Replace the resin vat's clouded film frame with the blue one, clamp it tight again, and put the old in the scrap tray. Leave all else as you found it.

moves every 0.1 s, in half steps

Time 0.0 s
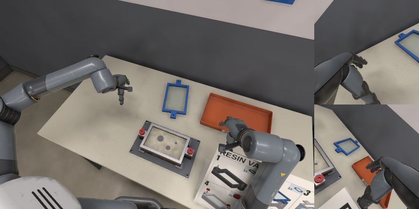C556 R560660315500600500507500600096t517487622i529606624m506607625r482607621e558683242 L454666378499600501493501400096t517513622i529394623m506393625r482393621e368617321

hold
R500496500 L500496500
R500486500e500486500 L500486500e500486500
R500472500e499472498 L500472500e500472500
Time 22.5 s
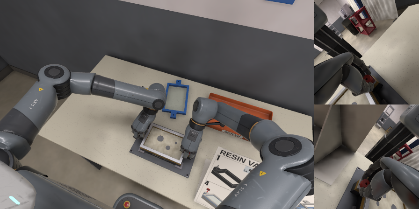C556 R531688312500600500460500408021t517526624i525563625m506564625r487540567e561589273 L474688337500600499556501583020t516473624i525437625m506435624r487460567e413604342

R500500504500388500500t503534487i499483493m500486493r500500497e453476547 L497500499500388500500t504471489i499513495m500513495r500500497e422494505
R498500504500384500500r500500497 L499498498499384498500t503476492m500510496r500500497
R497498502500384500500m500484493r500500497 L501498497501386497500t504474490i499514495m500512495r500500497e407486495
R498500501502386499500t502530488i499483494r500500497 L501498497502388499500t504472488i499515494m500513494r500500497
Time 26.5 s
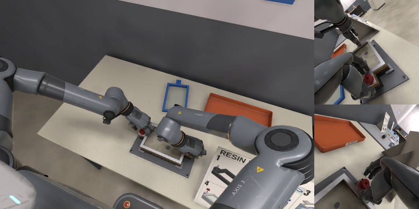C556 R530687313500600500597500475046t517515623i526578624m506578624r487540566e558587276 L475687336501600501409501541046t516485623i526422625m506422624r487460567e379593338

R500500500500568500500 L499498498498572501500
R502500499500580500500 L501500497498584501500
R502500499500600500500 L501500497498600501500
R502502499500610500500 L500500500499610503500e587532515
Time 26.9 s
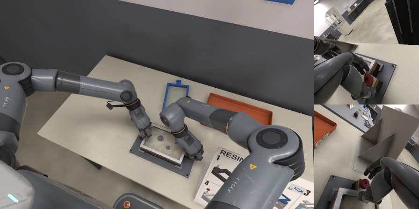C556 R530687313501600500564500423046t517515623i526578624m506578624r487540567e558592277 L474687336502600500450501587046t516485623i526422625m506422624r487460567e388601341

R503502498501614502500 L501502502499616503500
R502502496501614502500 L501502502501618502500e597514505
R502502496501614502500 L500502500501616502500
R500502496501604502500 L501500502502606503500e582500495
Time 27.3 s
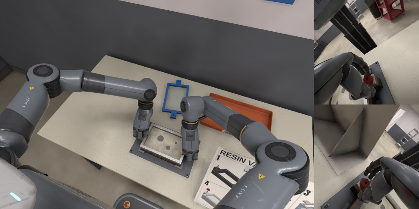C556 R530688313500600500483500401046t517515623i526578624m506578624r487540567e563599271 L474687337502600498534501594046t516485623i526422625m506422624r487460567e408605342

R501502497500586500500 L501504502502588503500
R499502498500558500500 L499504503503560501500
R499502498501526502500 L497502502503526501500
R497500502
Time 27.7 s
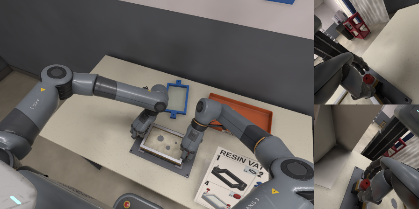C556 R531688312500600500441500419046t517515623i526578624m506578624r487540567e568601264 L475688337501600498572501569046t516485623i526422625m506422624r487460567e416605341

hold
R500500500
Rt500506500i500495500m500495500 L502500499t500494500i499505500m500505500
R501500497500496500500t500511500i499489500m500489500 Lt500489500i499511500m500510500
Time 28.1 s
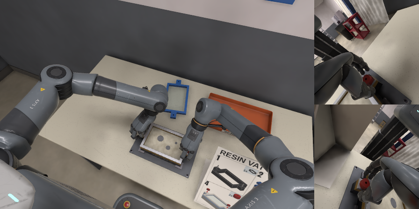C556 R530688312500600500441500419044t517516623i526577624m506577624r487540567e568601264 L474688338500600499572501569044t517484623i526423625m506423624r487460567e416605341

R499500498500494500500t500512500i499489500m500488500 L499500498500496500500t500488500i499512500m500511500
R500500500500492500500t500511500i499489500m500488500 L499500498500490500500t500489500i499512500m500511500
R500500500500466500500t500508500i500496500m500495500 L500500500500466500500t500492500i500505500m500504500
R500500500500424500500t500497500i500496500m500496500 L499500498500424500500t500503500i500504500e457496506
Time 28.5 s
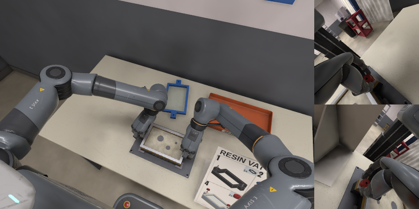C556 R531688312499600500452500412021t516527624i525565625m506564625r487540567e567601266 L475688337500600499563501578021t516472624i525436625m506435625r487460567e415606342

R498500501500396500500t501506498i500497499m500497498r500500499 L497500499500394500500t501494498i500504499m500503499r500500499
R499500503501386497500t502516495i499493498m500493497r500500497 L497500499500386500500t502485495i499508497m500507497r500500497
R499500503501384497500t502524492i499490497m500490496 L499500498499384498500t503478493i499511496m500510496e409490498
R499498503499384498500t501522493m500490496r500500497 L501500497499386498500m500510496r500500497
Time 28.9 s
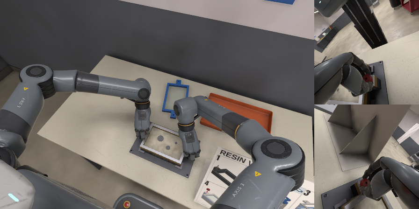C556 R530688313500600500531500405018t517529623i525564625m506563624r487540564e560597275 L474688337500600500486500599018t516471623i525437624m506435624r487460564e398604342

R499498503500386500500t501522493i499488497m500489496r500500497 L501498497499386498500t503479493i499512496m500511496r500500497e410472487
R499500503500392500500t502521493i499488496m500488495r500500497 L501498497501390497500r500500497
R498500501500402500500r500500497 L502500499502402499500r500500497
R498500501502426499500r500500497 L502500499499428498500r500500497e466464489
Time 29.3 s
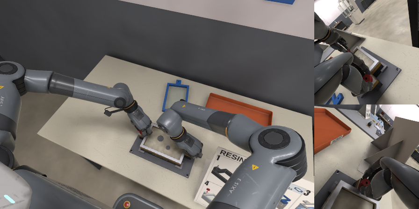C556 R530688313500600500591500458018t517529623i525564625m506563624r487540561e558589277 L475688336500600501418500558018t516471623i525437624m506436624r487460561e381597339

R500500500500446500500 L501500502499446498500e490456494
R500500500500454500500 L501500502502452499500r500499498
R498500501500456500500t502520494i499490497m500489496r500501498 L501500502502454499500e482492492
R498500501500450500500t501515496i499493498m500492497 L502500499500452500500e453544485
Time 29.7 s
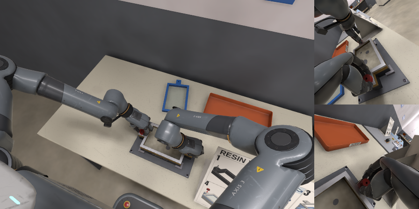C556 R529688313500600500600500495018t517529623i525564624m506563624r487540558e559585275 L475688336500600501403500523017t517471623i525437624m506436624r487459558e378591337

R498500501500444500500r500501499 L502500499500444500500r500499499
R498500501500438500500t501516496i499492498r500502499 L500500500499438498500
R498500501501434502500t502520494i499490497m500490496 L501500502502434499500
R498500501501420502500t503522492i499489496m500488495e514462464 L501502502502418499500
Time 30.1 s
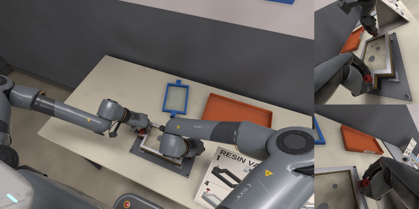C556 R529688313500600500592500540018t516529623i525564624m506563625r486543556e561580271 L476688336500600501402500479018t516471623i525438624m506436624r487458557e368607332

R498500501500402500500 L501502502502398499500
R497498499500404500500 L500500504502400499500
R497498499500422500500t503522493 L500500504500418500500
R499500498500452500500e516490463 L499500503500450500500
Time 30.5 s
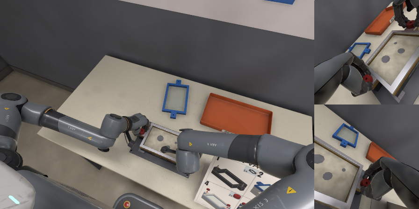C556 R529688313500600500547500588018t516529623i525563624m506563624r486543556e565572260 L476688336500600500437501422018t516471623i525438624m506436624r487458557e370624329

R497498499500482500500 L499500503501480502500
R499498498t502520494i499490497m500489496
Rt502516496i499492498m500491497
Rt502514496i499493498m500492497 Lt503481495i499509498m500508497r500499499
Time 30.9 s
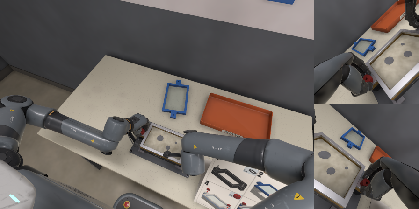C556 R529688312501600500539500592018t516529623i525564624m506563625r486543556e567572258 L476688336500600501444501417018t516471623i525438624m506437624r487458557e372626329

Rt501506498i500497499m500496498 L498500501501502502500t501492498i500504499m500504499r500499500
R498498501500504500500t500499500i500500499m500500499 L500498500501504502500t500501500i500499500m500499500r500501500
R498496501500508500500t500499500i500501500m500501500 L500498500500506500500m500499500r500501501
R498494501500512500500t500499500i500501500m500501500 L498496501500512500500t500501500i500498500m500498500
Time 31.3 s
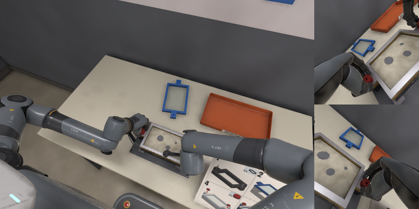C556 R529688312500600500542500591022t516527623i525565624m506565625r486543556e566572258 L476688336500600501442501418021t516474623i525437624m506435624r487458557e372626329

R498496501501546502500t500498500i500502500m500502500 L497498499500546500500t500501500i500498500m500498500
R501498502500586500500t500496500i500504500m500504500 L499500498500586500500t500504500i500495500m500496500
R501500502500602500500t501490500i501510500m500510500r500499505 L497500499500602500500t500510500i501489500m500490500r500501504
R501500502500600500500t501490500i501511500m500511500r500497506e475538558 L497500502497600499500i501488500m500489500r500501505e499408523
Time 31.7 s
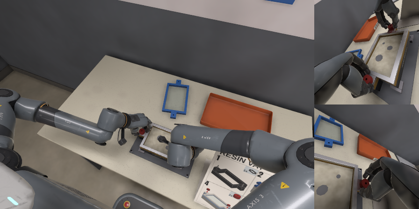C556 R529687313500600500582500557031t516523623i526570624m506570625r486542557e564578266 L476687336500600502409500459031t516478623i526431625m506430624r487459558e366615330

R503502501499588498500r500498507 L498500501497590499500r500501506
R503502501499572498500t500497500r500499505 L501496502499572498500t501503500r500500505
R502500499500560500500r500500504 L500496500500558500500r500500504
R502498499500556500500e497514511 L498498501500556500500e543450519
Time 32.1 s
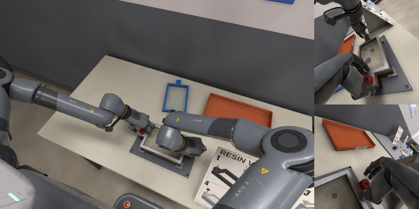C556 R529687314500600500600500503046t517516623i526578624m506578625r487540565e560584274 L475687336501600501401501514046t517484623i526422625m506422624r487460565e373597335

R502500499500556500500 L499500503498556501500e530490513
R498500501500564500500r500500501 L500500500498566501500r500500501e521536509
R500500500498572501500 L499498498498574501500e523554508
R502500499498578501500 L500498496498580501500
